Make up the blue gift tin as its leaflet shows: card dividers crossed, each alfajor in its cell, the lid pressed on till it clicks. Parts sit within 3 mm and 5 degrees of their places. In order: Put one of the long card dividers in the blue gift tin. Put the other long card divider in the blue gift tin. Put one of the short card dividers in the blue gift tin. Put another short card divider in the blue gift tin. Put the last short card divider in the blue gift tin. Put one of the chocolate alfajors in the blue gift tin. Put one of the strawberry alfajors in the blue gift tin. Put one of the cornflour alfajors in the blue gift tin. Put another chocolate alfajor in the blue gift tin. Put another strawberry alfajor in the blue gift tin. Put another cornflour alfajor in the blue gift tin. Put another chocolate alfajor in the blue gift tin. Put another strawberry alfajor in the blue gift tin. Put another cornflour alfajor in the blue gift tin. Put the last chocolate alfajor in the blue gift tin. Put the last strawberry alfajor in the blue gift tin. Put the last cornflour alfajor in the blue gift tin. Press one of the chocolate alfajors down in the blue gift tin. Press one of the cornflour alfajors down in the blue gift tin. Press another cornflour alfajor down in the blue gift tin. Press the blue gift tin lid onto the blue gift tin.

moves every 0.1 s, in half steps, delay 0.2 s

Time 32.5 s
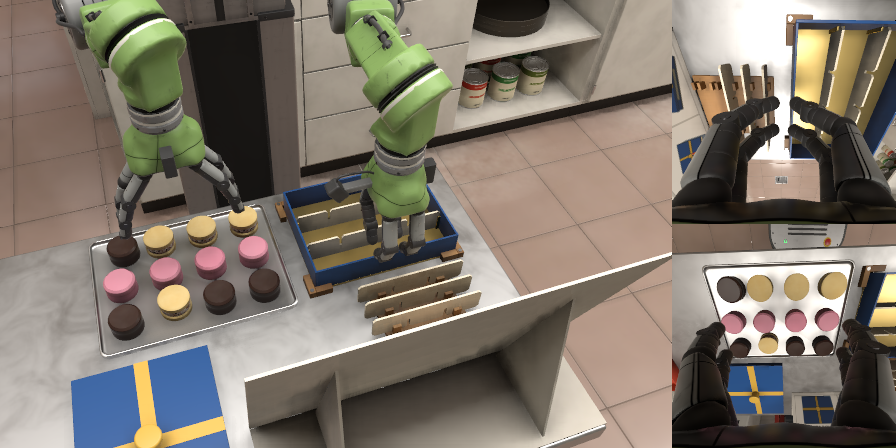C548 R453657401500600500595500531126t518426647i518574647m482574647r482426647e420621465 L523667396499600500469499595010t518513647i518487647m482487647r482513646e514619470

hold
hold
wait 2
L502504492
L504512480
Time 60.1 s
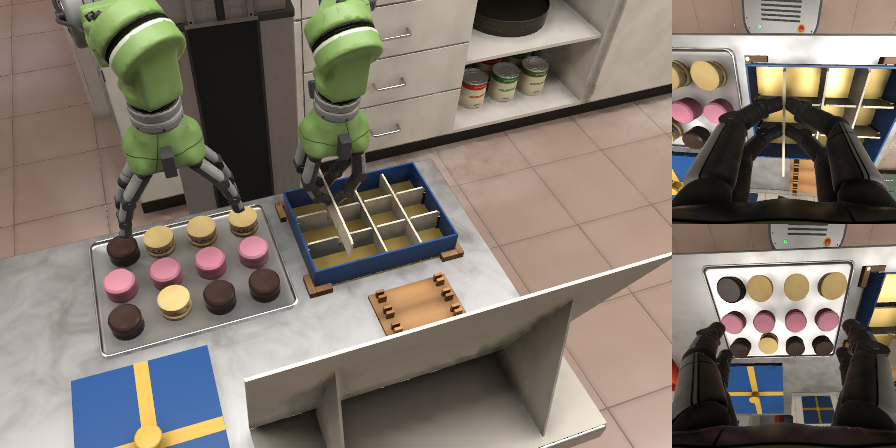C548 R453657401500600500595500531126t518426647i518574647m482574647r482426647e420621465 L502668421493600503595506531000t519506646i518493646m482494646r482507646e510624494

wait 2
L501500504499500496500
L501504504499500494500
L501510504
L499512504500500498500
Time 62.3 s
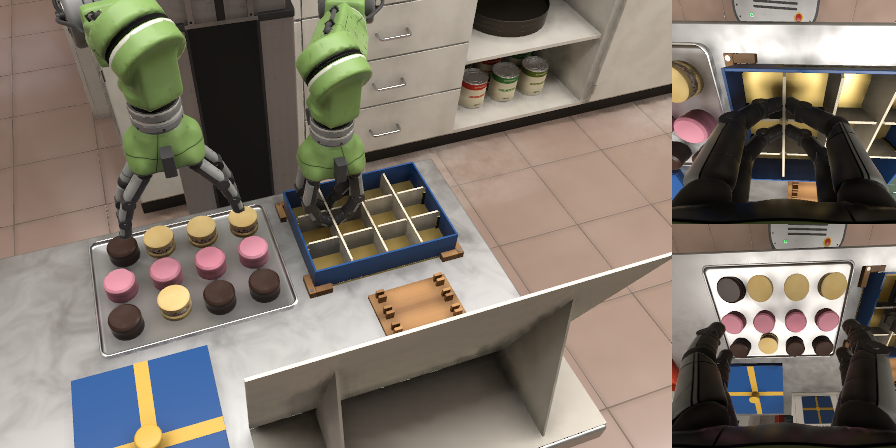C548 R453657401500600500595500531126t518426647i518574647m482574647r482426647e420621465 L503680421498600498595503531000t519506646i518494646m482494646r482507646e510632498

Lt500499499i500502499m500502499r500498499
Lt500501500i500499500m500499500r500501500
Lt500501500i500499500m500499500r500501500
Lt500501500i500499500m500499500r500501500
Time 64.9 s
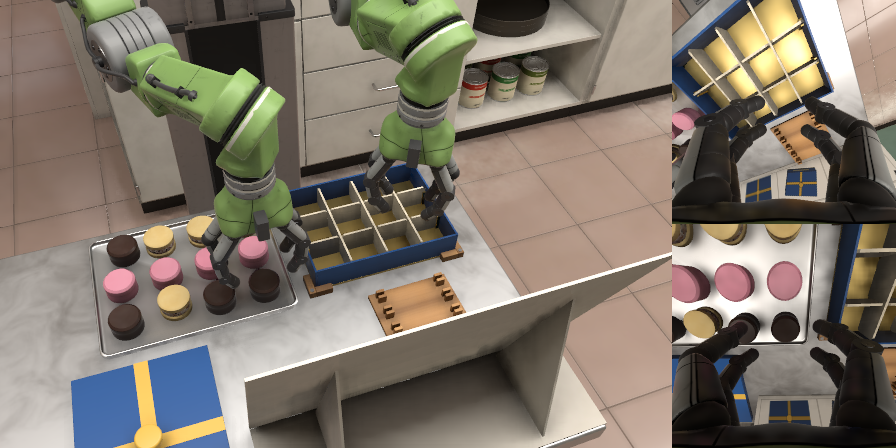C548 R480672390500600500595500532072t518452647i518540647m482540647r482460647e434627449 L530661409498600500598502479044t519531647i518471647m482471647r482529647e515622481

Rt500510500i500494500m500494500r500506500 L600480521498562498500t500518500i500481500m500481500r500519500e533490489
Rt500512500 L599480533498564498500t500517500i500481500m500481500r500519500e532492494
Rt500506499i500489498m500489498r500511498 L597480543498564498500t500518500i500481500m500481500r500519500e531494500
Ri500499499m500499499r500501499 L594482551498562498500t500515500i500484499m500483499r500517499e530494504
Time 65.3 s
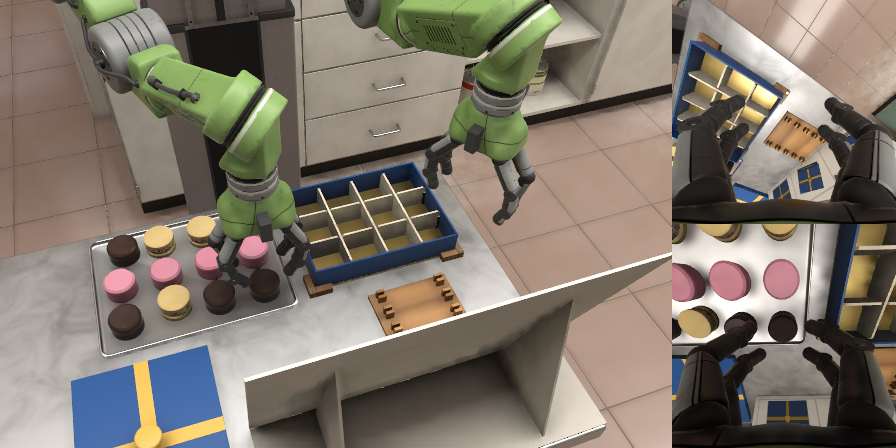C548 R481672390500600500595500532052t518463647i518531647m482531647r482469647e434628449 L552657410499600500578501437089t519553647i518448647m482448647r482552647e522619476

Rt500504499i500497499m500497499r500503499 L585482551498560498500i500490499e529490506
Rt500503500i500504500m500504500r500496500e500500498 L576484547501554496500e528488504
Re500504498 L560488535501542496500t500502500m500499500r500501500e522490501
Ri500502501m500502501 L544490526500530498500t500501499
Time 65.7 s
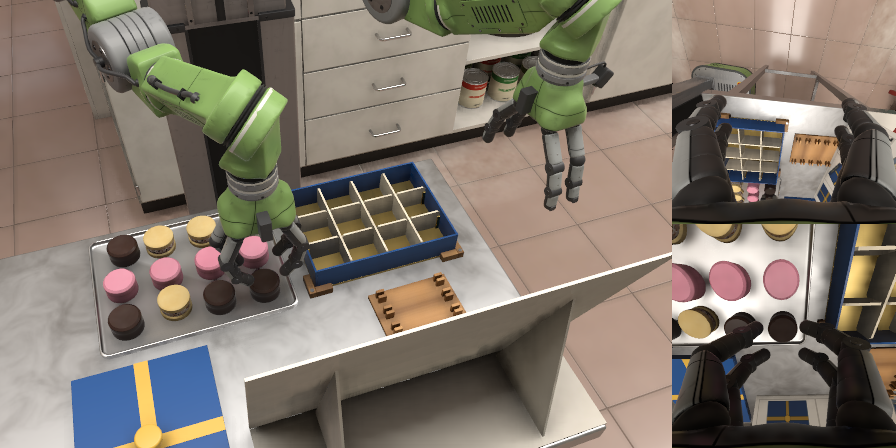C548 R481672390500600500595500532038t518471646i518525646m482525646r482475646e434628449 L575653421499600500536500407126t519573647i518427647m482426646r482574646e529617477

L527492518500520498500t500500499
L516494512500512498500t500499500
R498498502
L499498504
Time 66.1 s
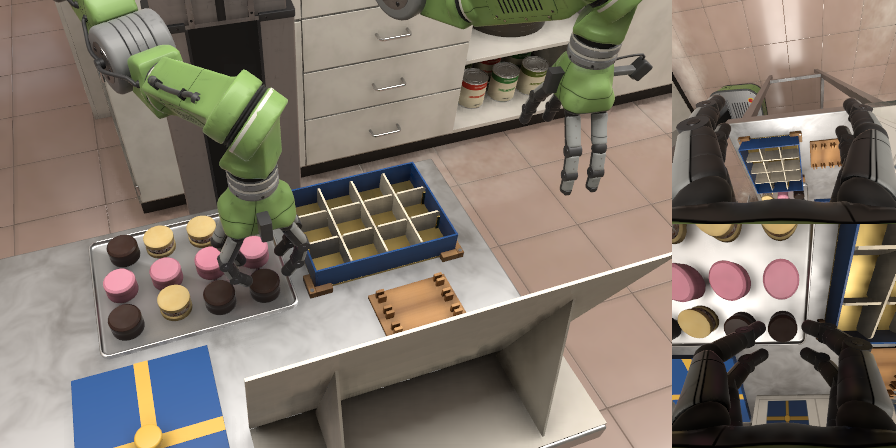C548 R481672390500600500595500532039t518472646i518528647m482528647r482472646e434628449 L584651426500600500516500401126t519574646i518426646m482426646r482574646e533615477

hold
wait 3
L496498501
R496500501 L496496501
hold
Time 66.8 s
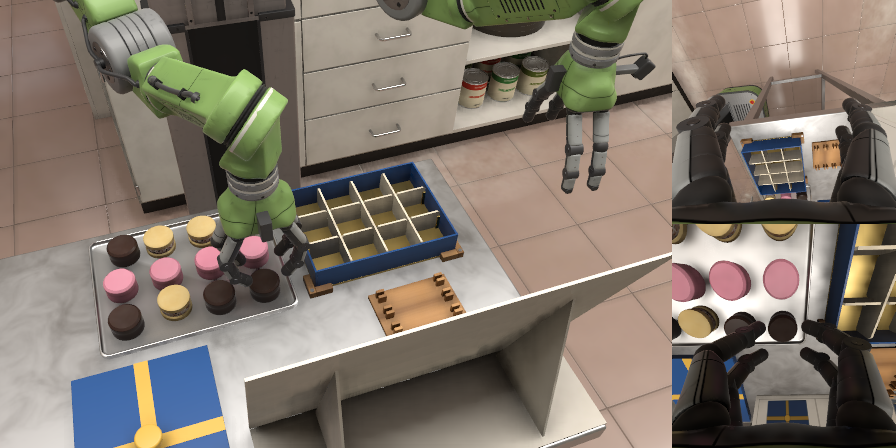C548 R481672390500600500595500532039t518472646i518527647m482527647r482472646e434628449 L585651426500600500515500401126t519573647i518426646m482426646r482574646e533615477

hold
hold
R498506502i500498499m500498499r500501500
R496518501t500504499i500492498m500492498r500506499
R496530501t500502501i500498500m500498500r500501501
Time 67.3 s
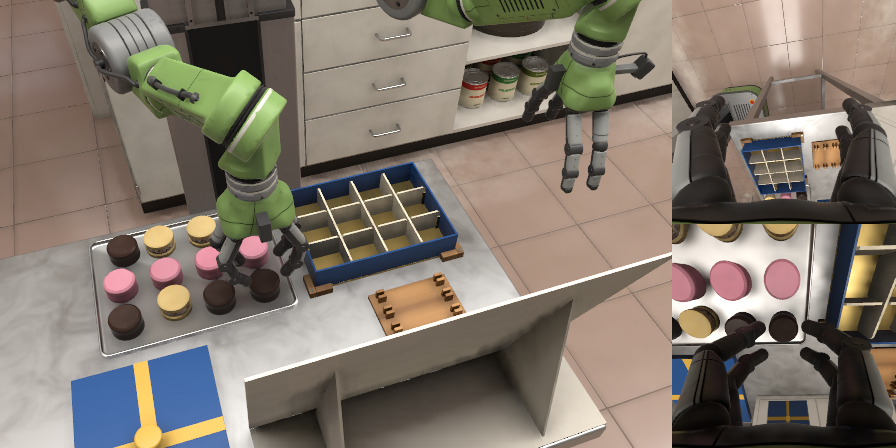C548 R480672390500600500595500532039t518472646i518527647m482527647r482472646e434628449 L584651426500600500515500401126t519573647i518426646m482426646r482574646e533615477

R496538501t500502500i500496500m500496500r500503500
R496534501500500500500t500500501i500503501m500503501r500499501
R498522502
R498510502
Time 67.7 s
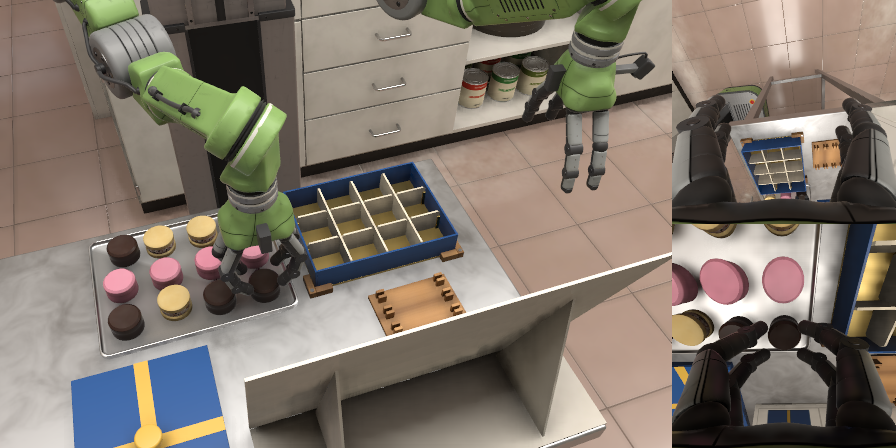C548 R480678390500600500595500532033t518475647i518524646m482524646r482475646e434631450 L585651426500600500515500401126t519573647i518426646m482426646r482574646e533615477

Ri500501500m500501500
R498500502
Rt500504500i500497500m500497500r500503500
Rt500506500i500495500m500495500r500505500
Rt500506500i500495500m500495500r500505500
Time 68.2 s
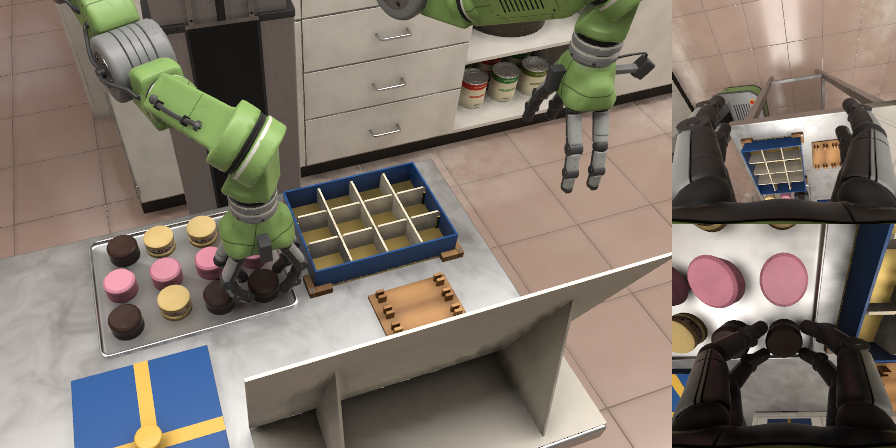C548 R480682390500600500595500532035t518475647i518525647m482525647r482474647e434633450 L585651426500600500515500401126t519573647i518426646m482426646r482574646e533615477

Ri500495500m500495500r500505500
R498498502t500500499i500500499m500500499r500502500
R498488502t500508497i500491497m500490497r500509497
R498474502t500514494i500482493m500482493r500517493
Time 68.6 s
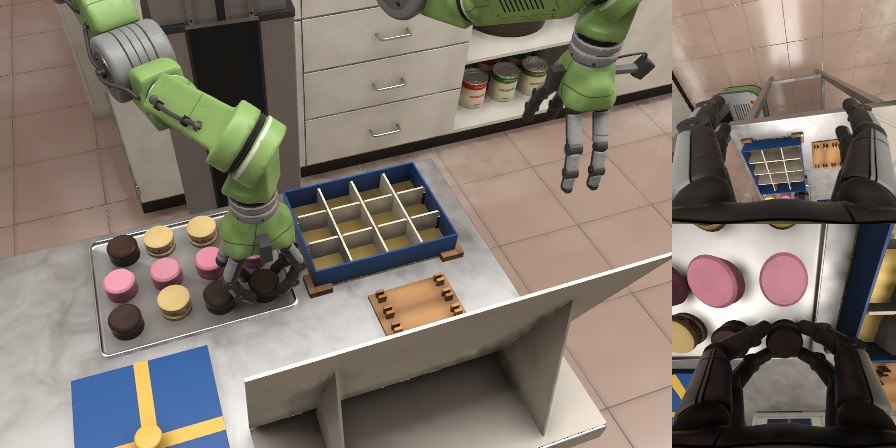C548 R480682390500600500595500532027t518479647i518522647m482523647r482478647e434633450 L584651426500600500515500401126t519573647i518426646m482426646r482574646e533615477

R498452502t500516494i500479492m500478492r500520492
R498440502t500512496i500484495m500483494r500515495
R498448502t499512496m500482494
R500464502t499514495i500484494m500480492r500516494
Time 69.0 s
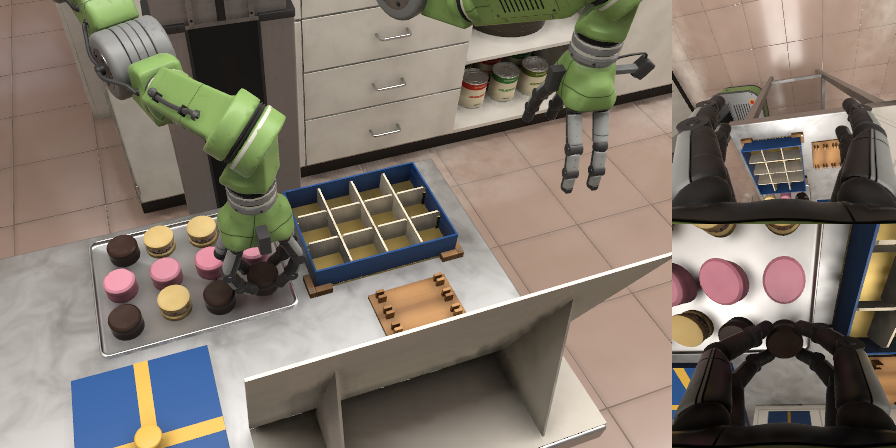C548 R480676390500600500595500532021t519481646i518519645m482521646r482482645e434630450 L585651426500600500515500401126t519573647i518426646m482426646r482574646e533615477

R500482502i500482493m500479492r500517493
hold
R498498500r500518493
hold
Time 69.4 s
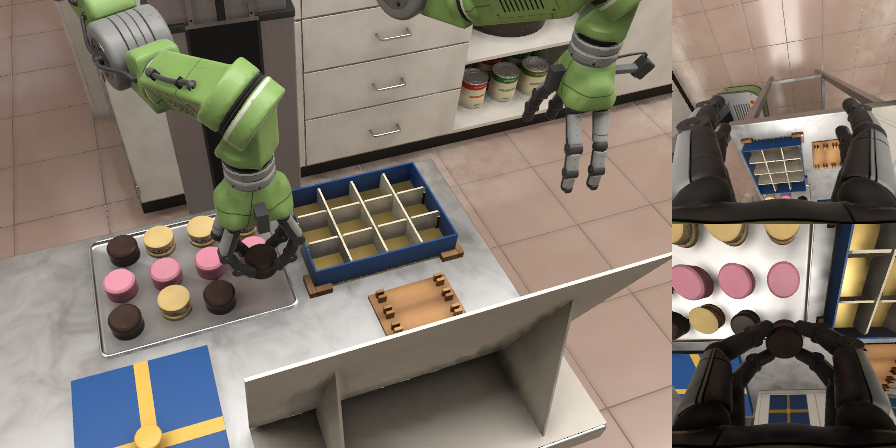C548 R480668390500600500595500532021t519482646i518519646m482520646r482482646e435626449 L584651426500600500515500401126t519573647i518426646m482426646r482574646e533615477

R498498502
R507500508
R520500512
R535502518
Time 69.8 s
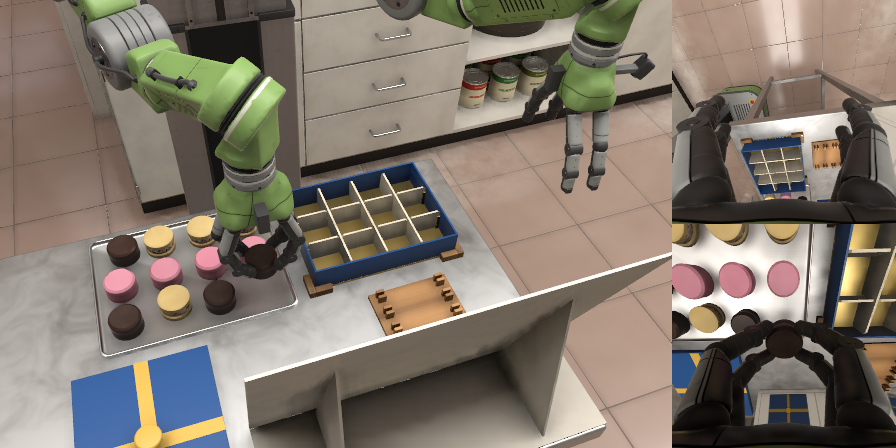C548 R480668390500600500595500532021t519482646i518519646m482520646r482481646e435626448 L585651426500600500515500401126t519573647i518426646m482426646r482574646e533615477

R550504525
R561502529
R565502532
R555504528t499516494i501479492m501478491r501521492
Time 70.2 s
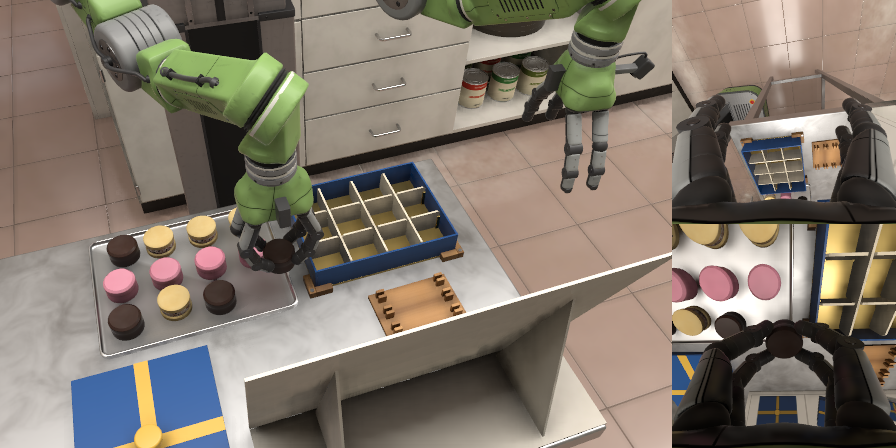C548 R488669393500600500595500532021t519482646i518519646m482520646r482481646e438627448 L584651426500600500515500401126t519573647i518426646m482426646r482574646e533615477

R543502521i501479492m501478491r501521492
R526500514i501479492m501478491r501521492 L496498501
R516500510i501479492m501478491r501521492
R507504506
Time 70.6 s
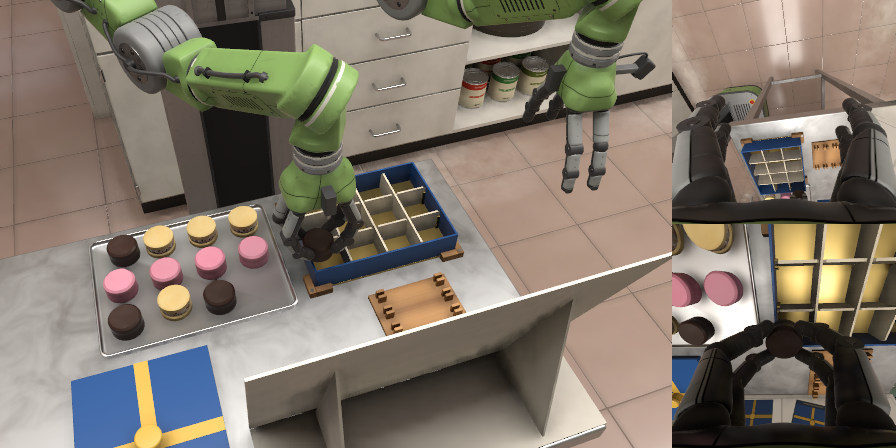C548 R500670399499600500595501532021t520482646i518519646m482520646r482481646e444627448 L585651426500600500515500401126t519573647i518426646m482426646r482574646e533615477

R500508502
R498516502
R498520502
R498518502
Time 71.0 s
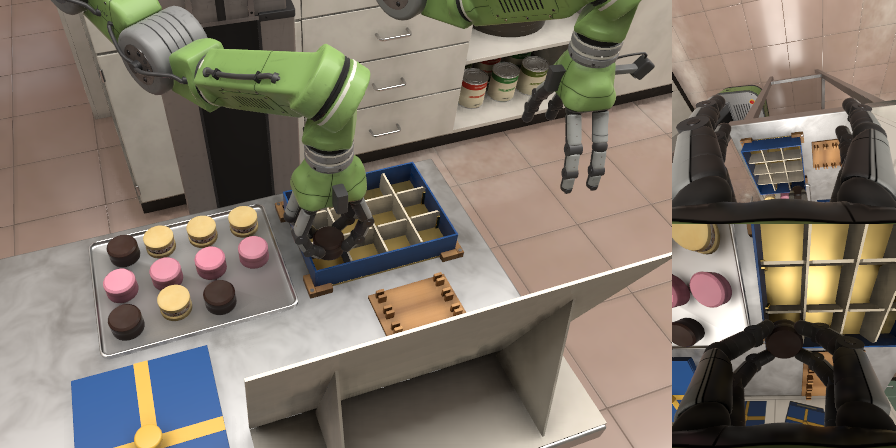C548 R503671400500600500595500532021t520482646i518519646m482520646r482481646e446627448 L584651426500600500515500401126t519573647i518426646m482426646r482574646e533615477

R496512501t499511496i501484494m501483494r501516494
R498506502t500504499i500494499m500494499r500506499
Rt500499500i500501500m500501500r500499500
Rt500499500i500501500m500501500r500499500
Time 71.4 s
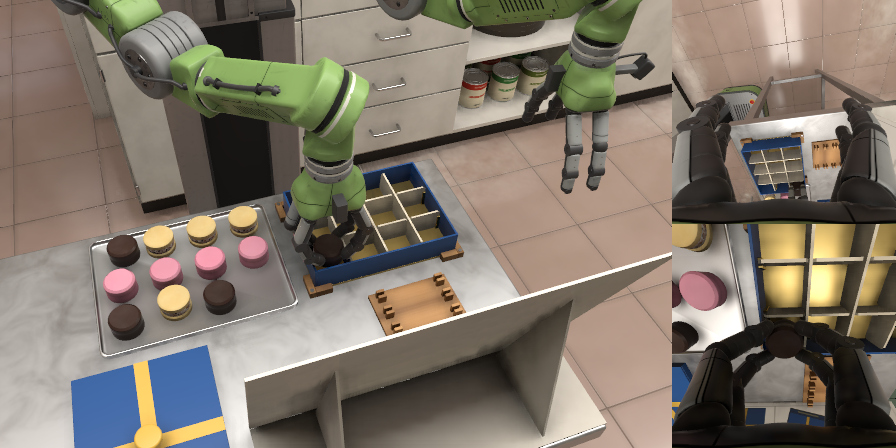C548 R503675400500600500595500532021t520482646i518519646m482520646r482481646e445629448 L584651426500600500515500401126t519573647i518426646m482426646r482574646e533615477

Rt500498500i500501500m500502500r500498500
Rt500498500i500502500m500502500r500498500
Rt499493500i500505500m500506500r500495500
Rt499492500i500507500m500507500r500493500
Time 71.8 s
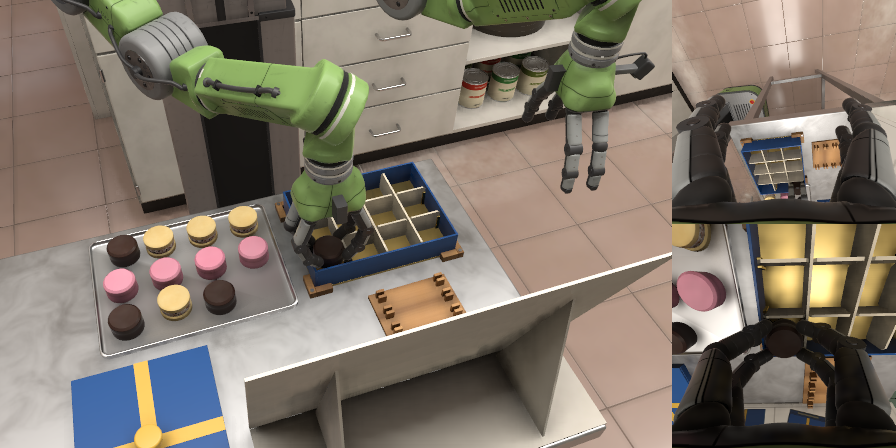C548 R503675400500600500595500532026t520480647i518521646m482522647r482479646e445630448 L584651426500600500515500401126t519573647i518426646m482426646r482574646e533615477

Rt499494500m500504500r500495500
Rt499495500i500503500
hold
Rt499496500
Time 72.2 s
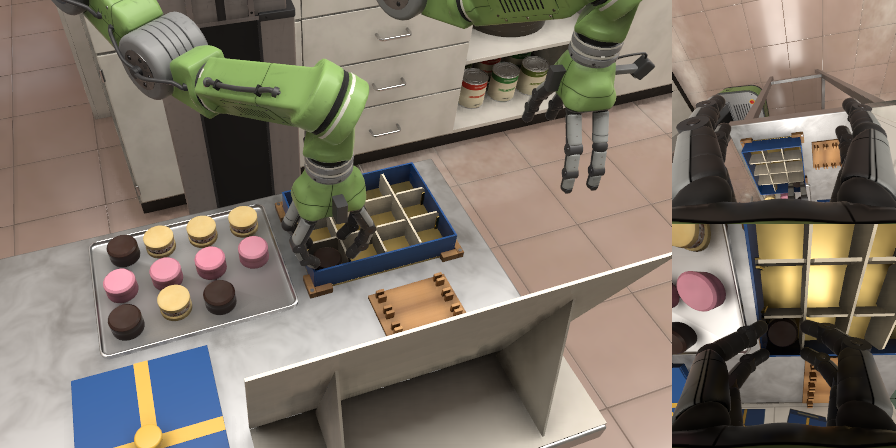C548 R503675400500600500595500532037t519475646i518527647m482528647r482473646e445629448 L584651426500600500515500401126t519573647i518426646m482426646r482574646e533615477

hold
Rt500501500
hold
hold
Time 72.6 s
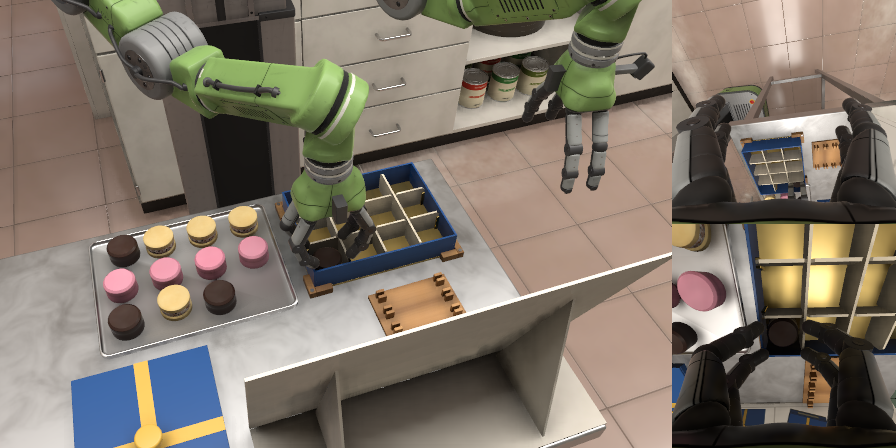C548 R503675400500600500595500532042t518470646i518528647m482528647r482473646e445630448 L584651426500600500515500401126t519573647i518426646m482426646r482574646e533615477

R495490503500502500500r500499501
R491482502t500502500i500497500m500497500r500501500
R476484505i500496499m500496499r500503499
R459490510t500507498i500489497m500489497r500512497
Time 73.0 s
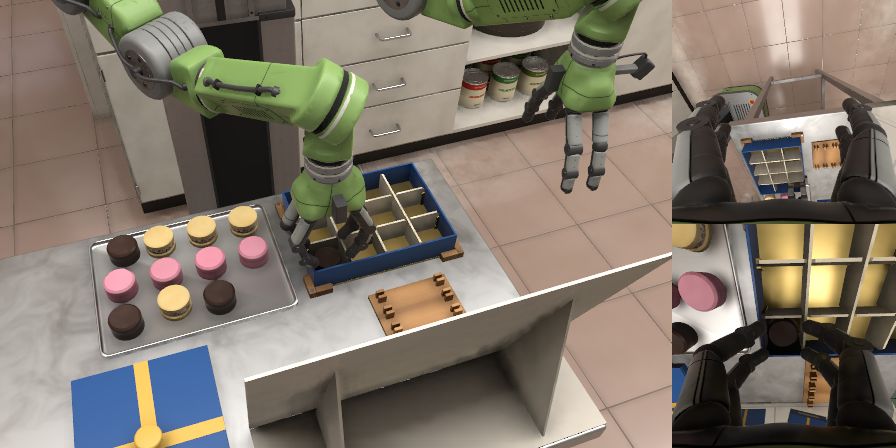C548 R503675400500600500595500532040t518472646i518528647m482528647r482473646e445629448 L584651426500600500515500401126t519573647i518426646m482426646r482574646e533615477

R442492512t500501500i500498500m500498500r500502500
R432490512t500505499i500493499m500492499r500507499
R423494514t500498502i500504502m500505502r500495502
R423500514500500502500t500498501i500504501m500504501r500496501
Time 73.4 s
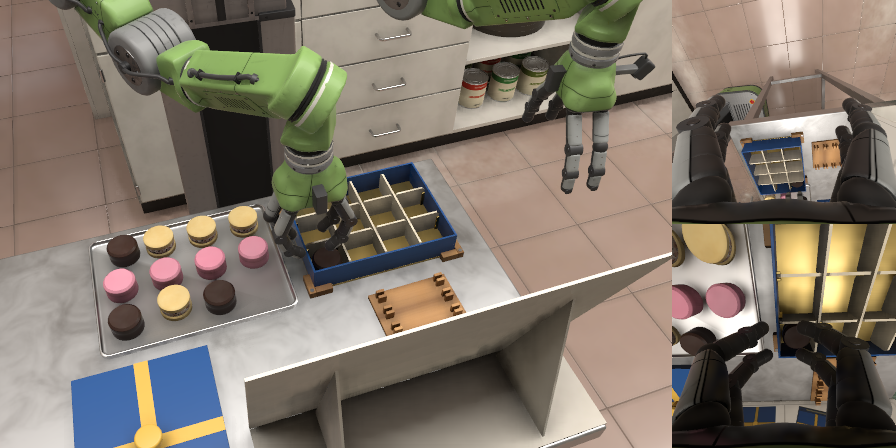C548 R495672401500600500595500531028t518477645i518521645m482521645r482479645e440630452 L584651426500600500515500401126t519573647i518426646m482426646r482574646e533615477

R434504513
R451504510
R466502507
R478502506
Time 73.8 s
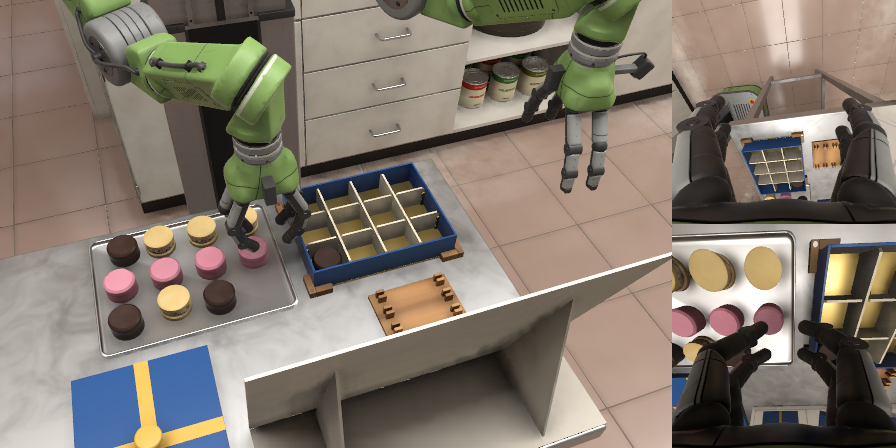C548 R480671404500600500595500531034t518475647i518524646m482524646r482475646e429631458 L584651426500600500515500401126t519573647i518426646m482426646r482574646e533615477

R487500501
hold
hold
hold
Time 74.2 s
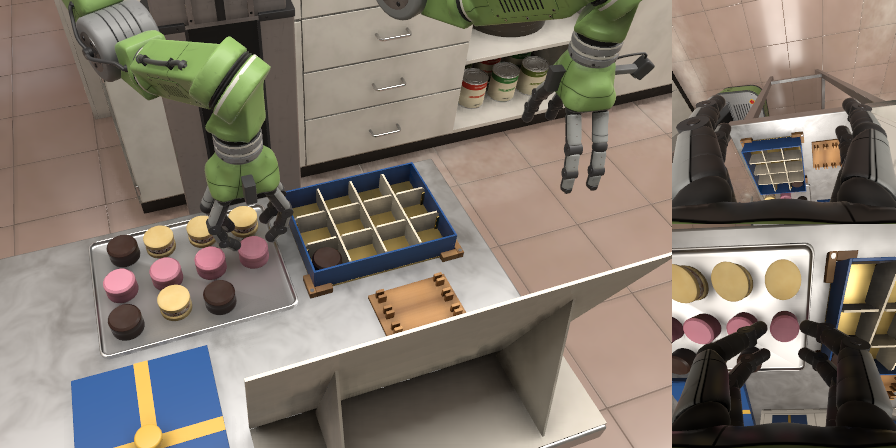C548 R475672405500600500595500531035t518474647i518525646m482525647r482475646e426631461 L584651426500600500515500401126t519573647i518426646m482426646r482574646e533615477

hold
R499508504
R499520504e497504503 Le500502498
R500532502
R500538502
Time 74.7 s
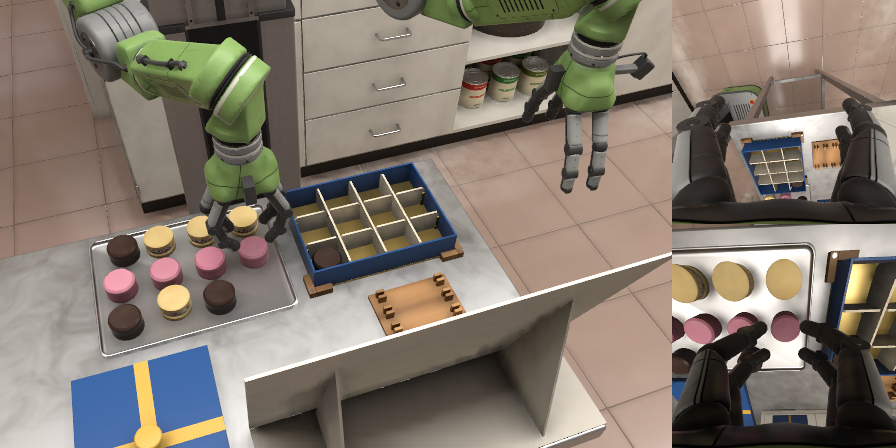C548 R475672405500600500595500531035t518474647i518525646m482525647r482475646e426632461 L584651426500600500515500401126t519573647i518426646m482426646r482574646e533615477

R498534502
R498524502
hold
R498502502
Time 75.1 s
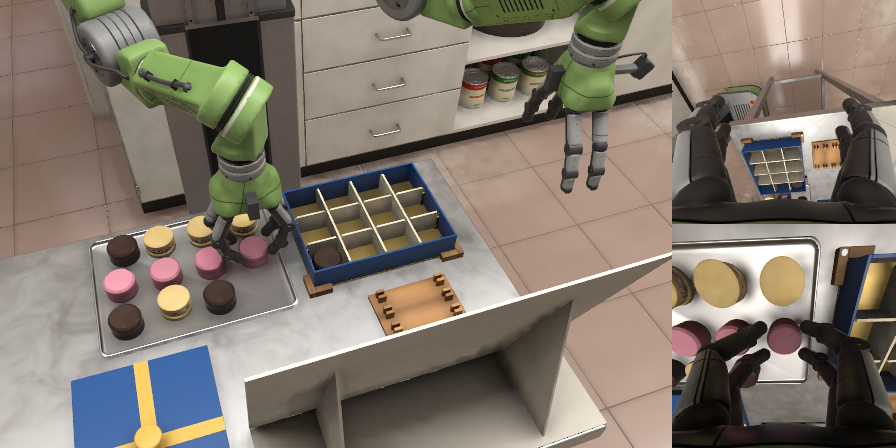C548 R475680405499600500595501531035t518474647i518525646m482525647r482475646e426635462 L584651426500600500515500401126t519573647i518426646m482426646r482574646e533615477

hold
Rt500503500i500498500m500497500r500502500
Rt500505500i500495500m500495500r500505500
Rt500505500
Rt500505500i500495500m500495500r500505500
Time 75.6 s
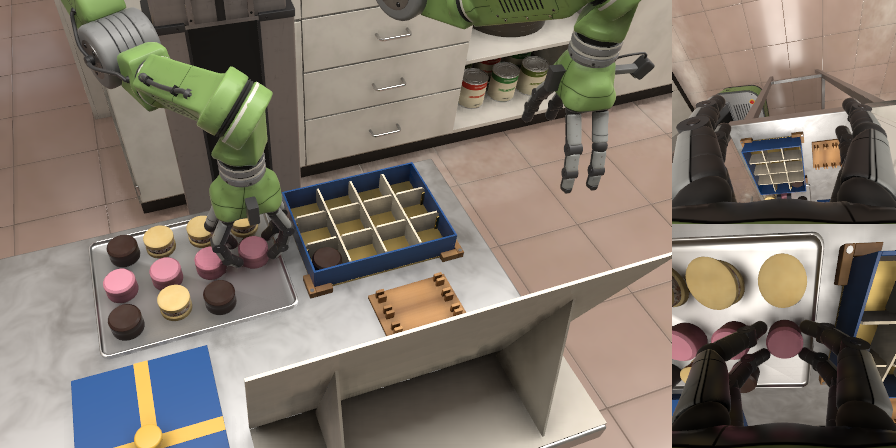C548 R475682405500600500595500531035t518474647i518525646m482525647r482475646e426635462 L584651426500600500515500401126t519573647i518426646m482426646r482574646e533615477

R498498502t500501500i500499500m500499500r500501500
R498488502t500506498i500491497m500490497r500509497
R500474502t500512495i500482493m500481493r500518493
R500454502t500517493i500477490m500475489r500524490
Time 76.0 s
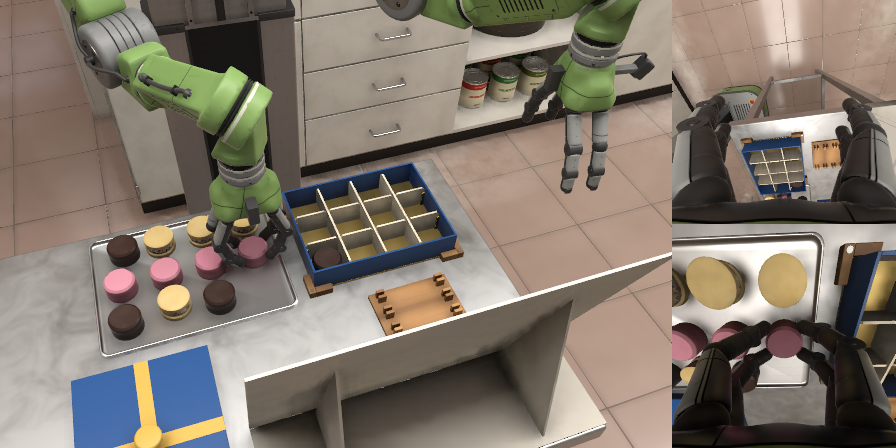C548 R475682405500600500595500531027t518479647i518522647m482523647r482478647e426635462 L584651426500600500515500401126t519573647i518426646m482426646r482574646e533615477

R498440502i500479492m500477491
R498446502t500515494
R498464502
R498482500
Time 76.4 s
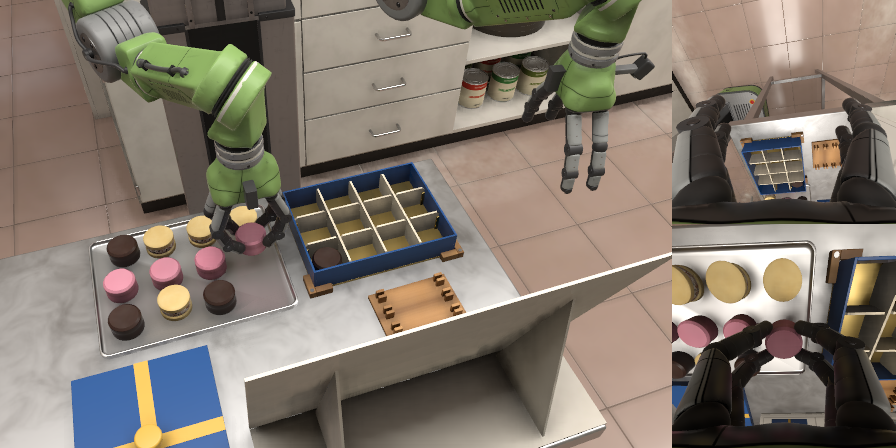C548 R475673405500600500595500531022t519481646i518519645m482520646r482480646e426631461 L584651426500600500515500401126t519573647i518426646m482426646r482574646e533615477

hold
hold
hold
R506500499
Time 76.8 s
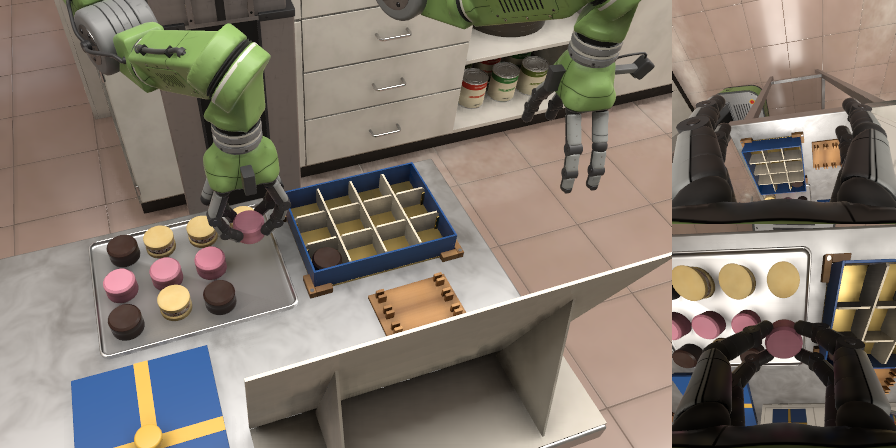C548 R475668405500600500595500531022t519481646i518519645m482520646r482480646e427628461 L584651426500600500515500401126t519573647i518426646m482426646r482574646e533615477

R517500495
R533500491500498498500
R548502488
R564502489
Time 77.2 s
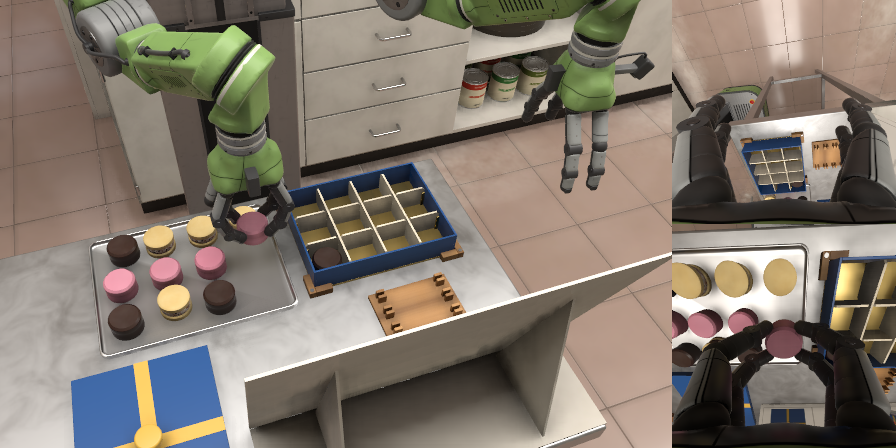C548 R477668404499600500595501531022t519481646i518519645m482520646r482480646e428628459 L584651426500600500515500401126t519573647i518426646m482426646r482574646e533615477

R575502491
R583502495
R585502502
R582500509
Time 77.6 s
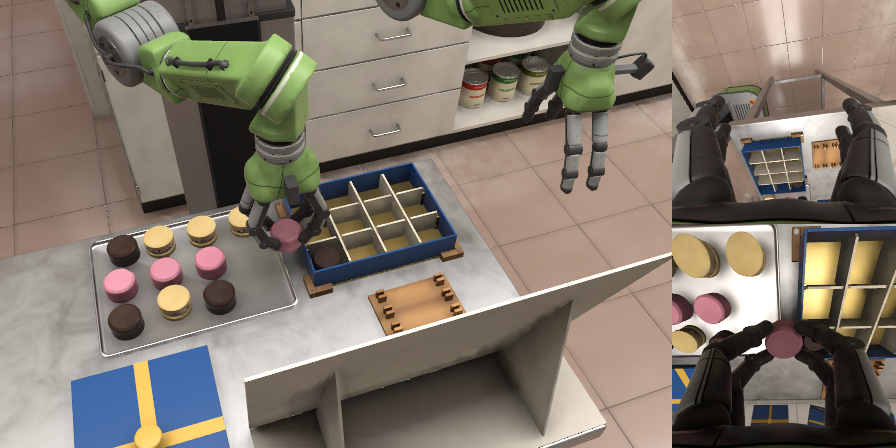C548 R490669402500600501595500532022t519481646i518519645m482519646r482480646e437628453 L584651426500600500515500401126t519573647i518426646m482426646r482574646e533615477

R573500513
R557500512
R541498511
R525498509
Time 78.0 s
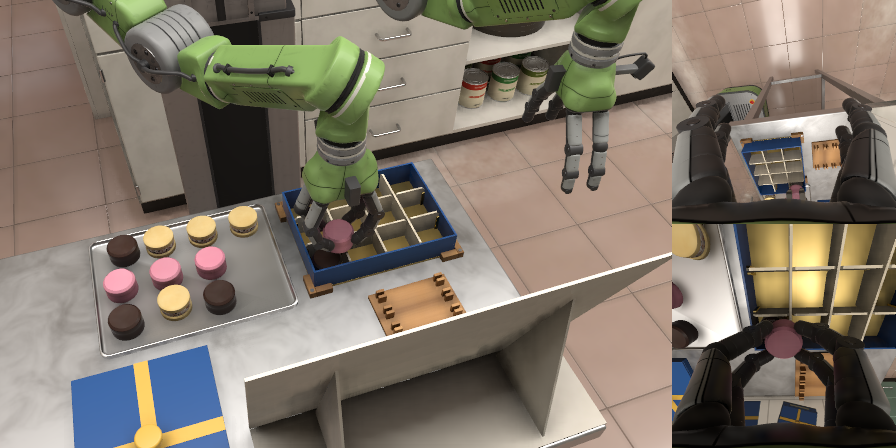C548 R508670403499600501595501532022t519481646i518519645m482519646r482480646e449626448 L585651426500600500515500401126t519573647i518426646m482426646r482574646e533615477

R515500507
R505504503
R500508502
R498518502
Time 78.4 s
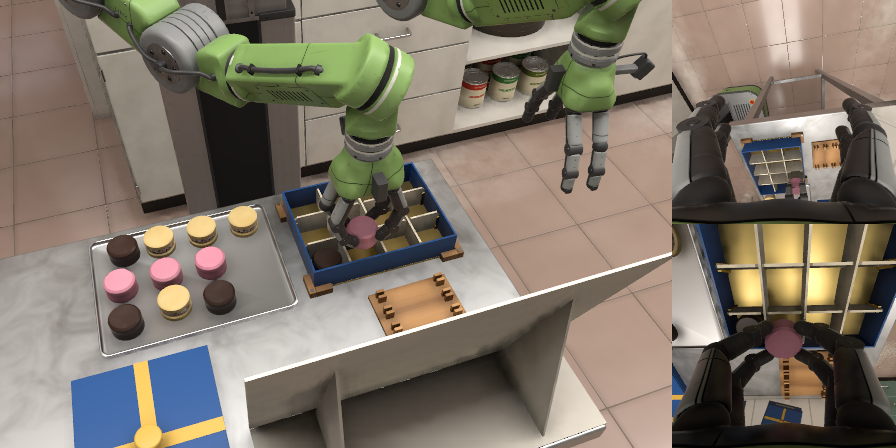C548 R515670404500600500595500532022t519481646i518519645m482519646r482480646e454626447 L584651426500600500515500401126t519573647i518426646m482426646r482574646e533615477

R498526502
R498524502t498514495i501480493m501479492r501521492
R498516502t499510496i501485495m501484494r501516494
R498506502t500504499i500495499m500494499r500506499
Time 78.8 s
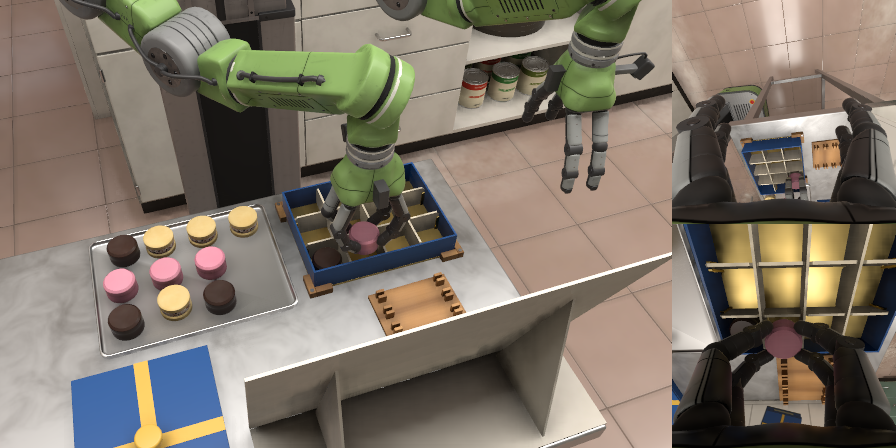C548 R516673404500600500595500532022t519481646i518519645m482519646r482480646e453627447 L584651426500600500515500401126t519573647i518426646m482426646r482574646e533615477

Rt501500500i500501500m500501500r500499500
Rt500499500i500501500m500501500r500499500
Rt500498500i500502500m500501500r500499500
Rt499497500m500502500r500498500
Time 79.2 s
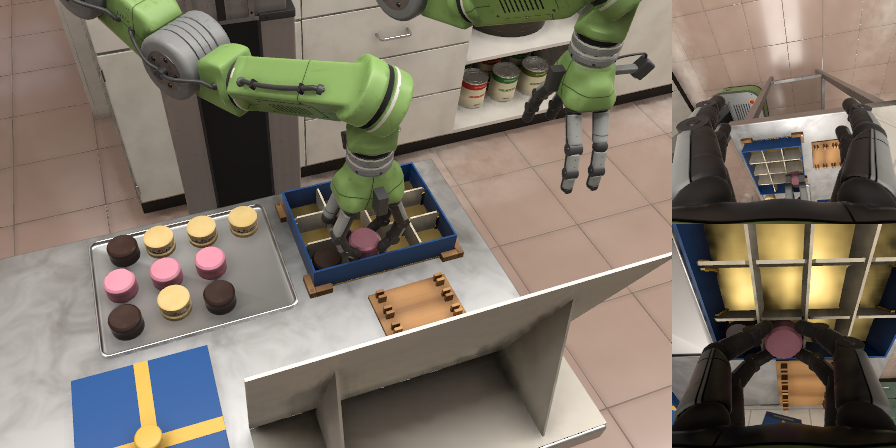C548 R516676404500600500595500532024t520480646i518520646m482520646r482479646e453629448 L584651426500600500515500401126t519573647i518426646m482426646r482574646e533615477

Rt499494500i500505500m500505500r500495500
Rt499493500i500507500m500506500r500494500
Rt499495500
Rr500498500
